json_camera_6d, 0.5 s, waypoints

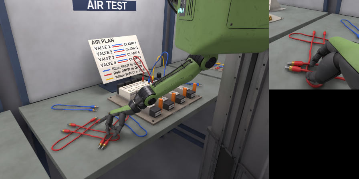R -95 188 789, -27 96 -11, -90 -21 39, 0, tips 19 33 125, 21 62 126, 6 33 91, -18 145 97. Base. Camera 1361, 0 -92 -39
{"arm": {"position": [-0.095, 0.188, 0.789], "rotation": [-0.353, -0.207, -0.912, -0.896, -0.207, 0.394], "gripper": 0.000, "thumb": [0.019, 0.033, 0.125], "index": [0.021, 0.062, 0.126], "middle": [0.006, 0.033, 0.091], "ring": [-0.018, 0.145, 0.097]}, "base": [0.000, 0.000, 0.000]}

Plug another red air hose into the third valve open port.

{"arm": {"position": [-0.095, 0.197, 0.792], "rotation": [-0.353, -0.207, -0.912, -0.895, -0.208, 0.394], "gripper": 0.000, "thumb": [0.019, 0.033, 0.125], "index": [0.021, 0.063, 0.126], "middle": [0.006, 0.033, 0.091], "ring": [-0.018, 0.145, 0.097]}, "base": [0.001, 0.000, 0.001]}
